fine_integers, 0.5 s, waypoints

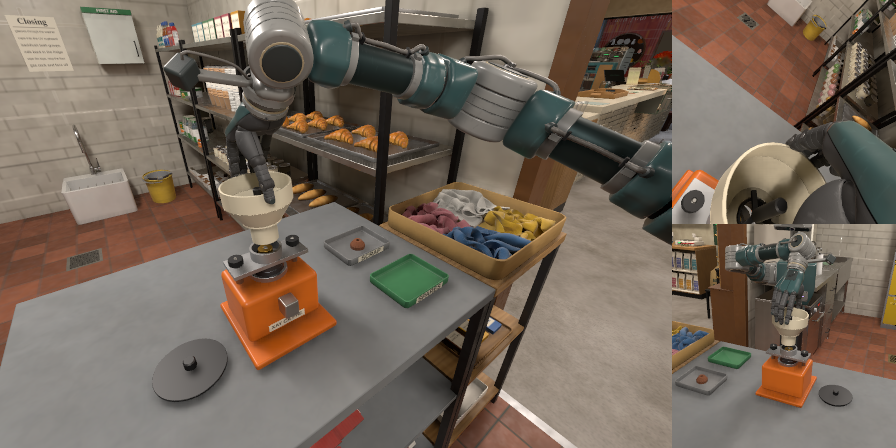R 655 49 289, 0 0 -100, 97 -26 0, 96, tips 15 -16 121, 21 109 123, 4 108 125, -12 105 122, -28 101 104. Base. Camera 262 326 467, 55 -69 -48, -79 -62 -1
65501,4868,28880,24916,19121,-14,9600,1500,-1567,12065,2138,10895,12297,396,10828,12450,-1232,10544,12184,-2812,10086,10419,0,0,0

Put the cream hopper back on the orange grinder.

67046,4414,27656,26373,20188,-1688,9455,1100,-467,12265,2033,9506,12724,406,9964,12603,-1132,10044,12284,-2810,10111,10454,-10,-7,-3
